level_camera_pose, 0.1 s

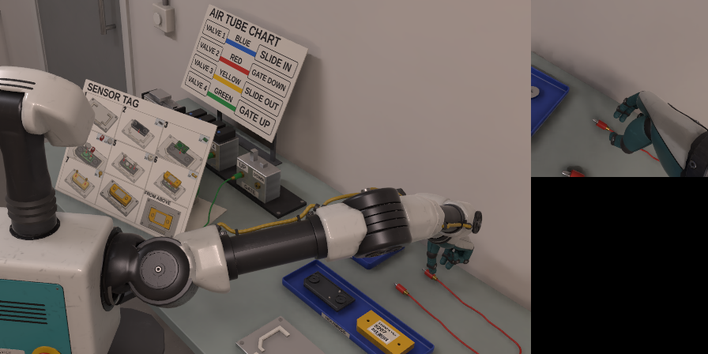R 421 949 1128, -2 100 2, 82 1 58, 27, tips 15 26 124, 23 68 125, 7 68 125, -10 40 66, -21 39 60. Base. Camera 1858, 2 54 84, 100 -4 0
R605737532498600502582501558027t500500500i500500500m500500500r500500500l500500500 B500500500

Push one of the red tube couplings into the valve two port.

R605738533498600502582501557027
